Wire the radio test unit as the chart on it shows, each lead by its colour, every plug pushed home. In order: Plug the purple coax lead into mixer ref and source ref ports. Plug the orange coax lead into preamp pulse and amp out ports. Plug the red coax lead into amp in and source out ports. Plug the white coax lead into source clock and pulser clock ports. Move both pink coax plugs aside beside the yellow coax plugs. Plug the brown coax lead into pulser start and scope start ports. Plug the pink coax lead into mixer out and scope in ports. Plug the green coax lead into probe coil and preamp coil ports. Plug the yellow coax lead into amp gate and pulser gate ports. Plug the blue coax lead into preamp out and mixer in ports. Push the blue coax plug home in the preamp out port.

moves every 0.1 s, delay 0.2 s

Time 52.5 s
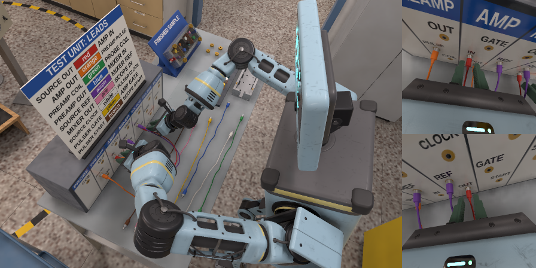C556 R473737416432569524539507592022e556660449 L451728372434569528539501592022e494654290

R535486497500509499500 L530489478500492500500
R534492502501513499500 L524497478500488500500
R532497507501516499500 L518504477500485499500
R532501509500518499510 L515507477500484499510
R532502510500519499500 L515507477499483500500
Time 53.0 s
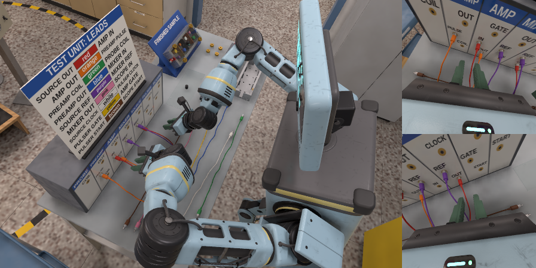C556 R491729415436569534553506585022e560651452 L466721361430569519527500596022e496647283

R532502511501519499500 L515506477499483500500
R533503511501520499500 L516506476500483500500
R533503510501520499500e496502496 L516506476500483500500e499502506
R534503509500519499500e497502496 L516508476499483500500
R534502509500519499500 L517508476499483500500
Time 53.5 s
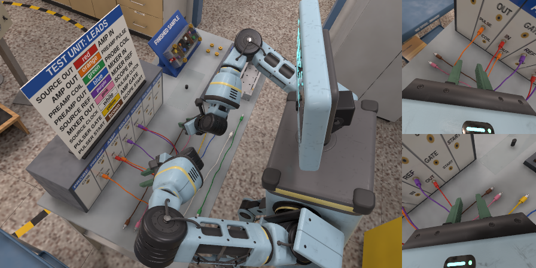C556 R509730420453570554579505561032e559652452 L474724348428569497496500600032e496648284

R533501509501519499500 L517507476500483500500
R533503509501519498500 L517508475500483500500
R533503509500519499500 L516509475500483500500
R534503509500520499500e500502500 L516509476500482500500
R533503507501520499500e498495495 L517508477500482500500
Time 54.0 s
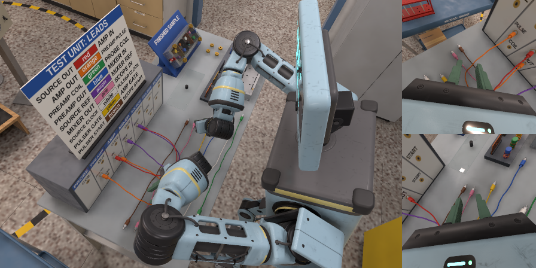C556 R527732424476570567595503531032e558654451 L482729334432569475465500594032e495651286

R531504505501519499500e498498496 L518508478499483500500
R530506504500519499500e499503499 L518509479499483499500
R530509503500519498500e498500497 L518510481500483499500e498508501
R529509502500519499500e498501497 L517511483500483500500e499502505
R529509501500519499500e499507501 L517512483500483500500e500502507
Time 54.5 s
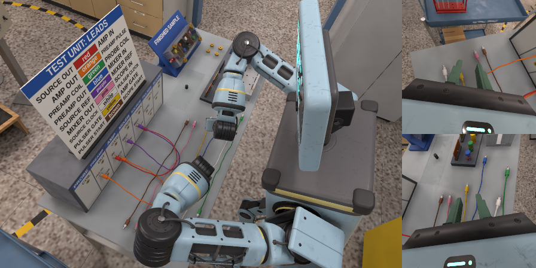C556 R544734427502570571600502495032e558654451 L491733322444570454437501578032e494657286

R530511500500519498500 L517513484500483500500
R527511500500518499500 L516513485500484500500
R523510500500516499500 L515512487500486500500
R518508500500512499500 L512509491500489500500
R512505500500508499500 L508506494500493500500
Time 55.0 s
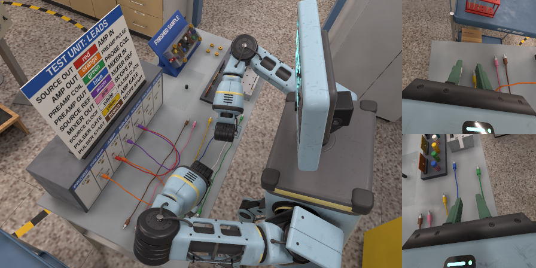C556 R559739427527570567593501462032e558658452 L500740313460569440417500555032e493661287

R507502501500504500500 L504503497500496500500
R503501500500502500500
hold
R499500500
hold
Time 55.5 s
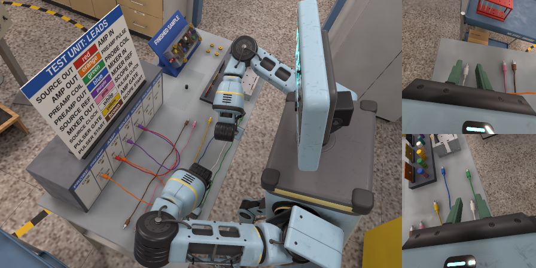C556 R564741426534569563588500452032e559661455 L503742311466569436412500547032e493664286

R499504500500500500495 L499504499
R499511500 L499512498
R498520500 L499522497
R498528501 L499529497
R497527502500499500500 L500527498
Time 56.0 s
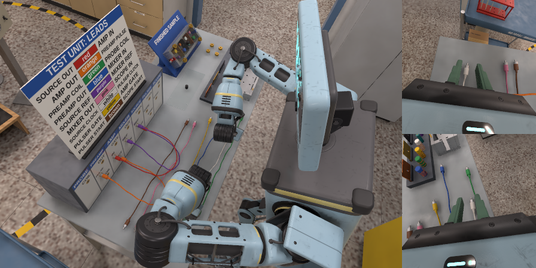C556 R563745426535569563588500452027e559663454 L502746310466569436412500547032e493665286

R495518503 L500518499
R494510503 L499509500
R497508502 L500506500
R500506501 L500504500
L500502500
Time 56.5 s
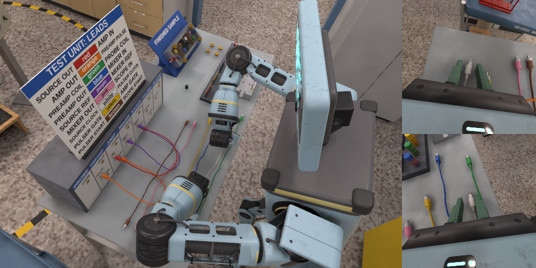C556 R561755428534569564588500453027e557670453 L502756310466569436412500547032e492673288

hold
R500500500500500500473 L500501500500500499468
hold
hold
hold
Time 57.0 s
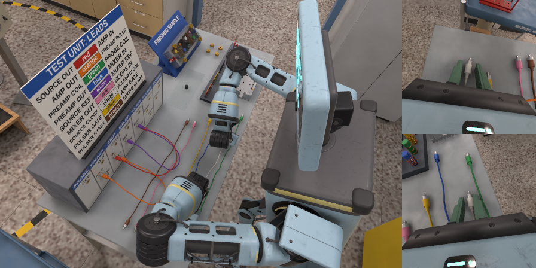C556 R561756428534569564588500453014e557671453 L502756310466569436412501547021e492673289

hold
hold
hold
L500501499500500500500
R499497499500499501500 L500498500500502500500
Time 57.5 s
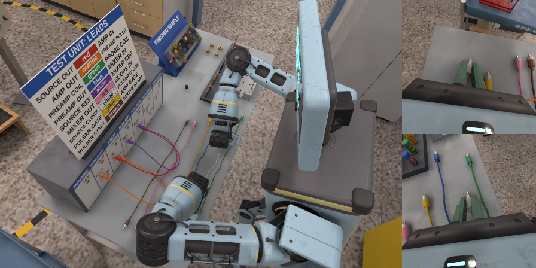C556 R561756428534569564588500453013e557671453 L502756310466569436412501547013e492673289

R498491498500496501500 L500492500501504500500
R496482498499492502500 L499481504502507501500
R493475498499487503500e501475498 L499472509504511502500
R487472501499484504500 L497469519504515502500
R480474504499482504500 L493473530504516502500
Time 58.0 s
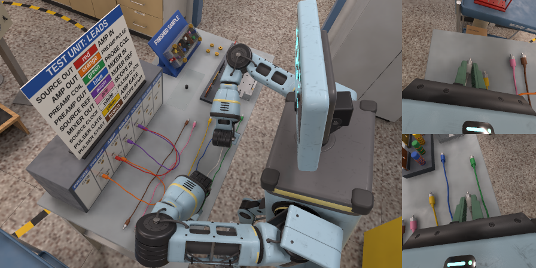C556 R560751427527571566592502461013e557668453 L502751311461570441416499554013e492670288

R474477508499482503500 L490478539504516501500
R470477509499482504500 L487479544505516501500e503480519
R469478508498482504500 L487479546505516502500
R469478506498482504500 L489479547505516502500
R468478506499482504500 L490478547505516502500
